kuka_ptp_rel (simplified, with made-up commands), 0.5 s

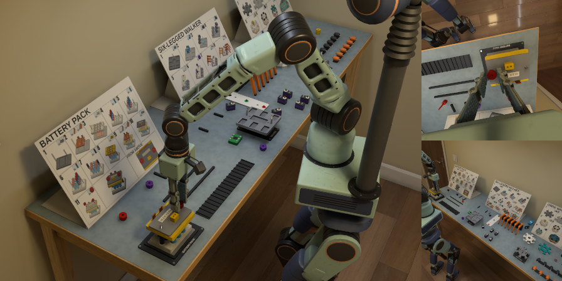R joints -58 32 -32 110 23 45 -155, 416 250 115, 0 0 -100, 18 98 0, 29. Torso joints 405. Base. Camera 46 1272 1173, 21 -76 -61, -96 -27 1

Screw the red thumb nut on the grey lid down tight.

PTP_REL {A1 -10.68, A2 4.55, A3 -14.32, A4 0.25, A5 11.81, A6 3.67, A7 48.02}
GRIP(12.7)
